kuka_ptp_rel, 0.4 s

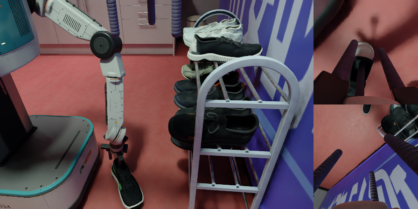R joints 158 5 5 88 16 -82 29, 620 -241 853, 0 0 -100, 0 100 0, 116. L joints 65 -12 12 65 -63 -35 61, 360 112 81, -16 24 -96, 47 87 14, 58. Torso joints 417. Camera 689 -682 955, -11 83 -54, 99 11 -3

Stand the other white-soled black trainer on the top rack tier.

L: PTP_REL {A1 -1.56, A2 0.28, A3 -0.09, A4 -1.95, A5 0.28, A6 -0.13, A7 -0.96}
